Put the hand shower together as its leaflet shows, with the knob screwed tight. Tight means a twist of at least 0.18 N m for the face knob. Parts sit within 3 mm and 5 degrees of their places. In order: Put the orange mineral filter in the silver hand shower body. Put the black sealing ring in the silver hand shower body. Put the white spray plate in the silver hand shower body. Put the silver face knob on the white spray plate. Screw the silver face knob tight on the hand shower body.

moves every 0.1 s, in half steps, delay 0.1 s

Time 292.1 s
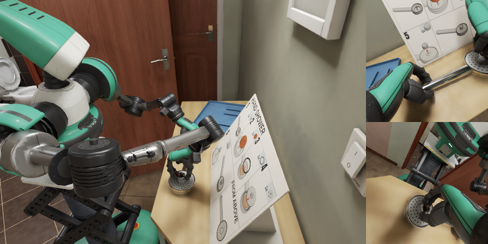C532 R486642391501600500401501515028t516525625i525567626m505567626r490543556l478542551e453574336 L495649433493594467402500522019t515471625i524437625m506436625r490457556l478458551e425637515

R500500500498392500500t499496500m501505500r500498506l500499504
R500498500498392500500t500499500r500499504e512468555
R498500500498392500500r500497504l501498505
R498498500496394499500t500501500r500498503l501498503e499464526
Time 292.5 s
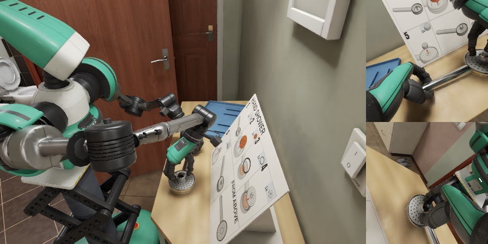C532 R486642391501600501420502440036t515521624i524572625m506572626r490540562l478540556e456569347 L495649433493594467402500522019t515471625i524437625m506436625r490457556l478458551e425637515

R498500500496394499500r500499503l501499503
R500500500498394500500
R500500500498394500500e488466488
R500500500500394500500r500501501l500500501
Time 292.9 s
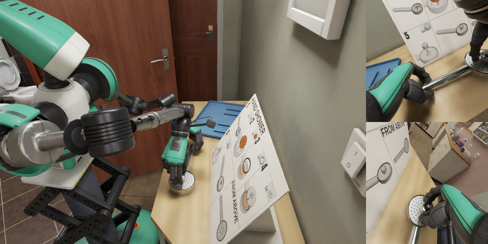C532 R487642390501600501485501401036t515522625i524572625m506572626r490539565l479539559e455562348 L495649433493594467402500522019t515471625i524437625m506436625r490457556l478458551e425637515

R500500500500394500500r500501501
R498500500498394500500r500501501
R498498500498394500500
R498498502500394500500
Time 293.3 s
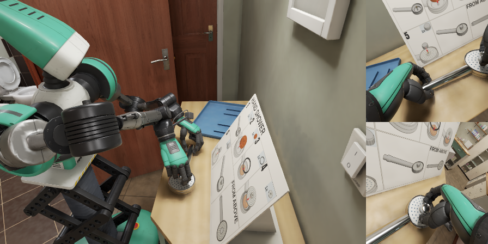C532 R487642390500600500559500419036t515522625i524572625m506572626r490540566l479539560e449556338 L495649433493594467402500522019t515471625i524437625m506436625r490457556l478458551e425637515

R500498500500394500500
R500500498500394500500
R498500498500394500500
R498498500502396500500
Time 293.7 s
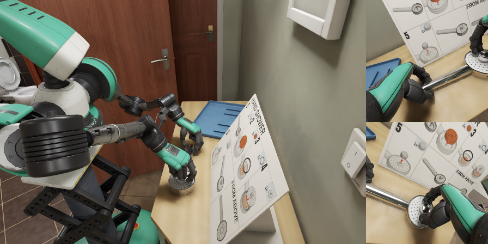C532 R487642390500600500599500485036t515522625i524572625m506572626r490540566l479539560e439554322 L495649433493594467402500522019t515471625i524437625m506436625r490457556l478458551e425637515

R498498498502398500500
R500498498500402500500e449508448
R502498498502416500500e464516463
R504498499502430500500e478536467
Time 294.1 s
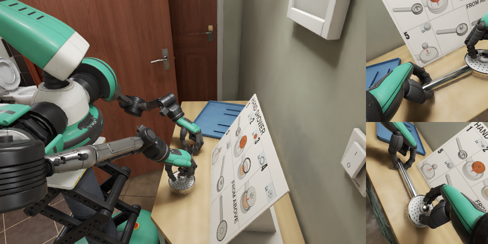C532 R487642391500600499585501553036t515522625i524572625m506572626r490540566l479539560e429556310 L495649433493594467402500522019t515471625i524437625m506436625r490457556l478458551e425637515

R504500499502456500500
hold
hold
hold
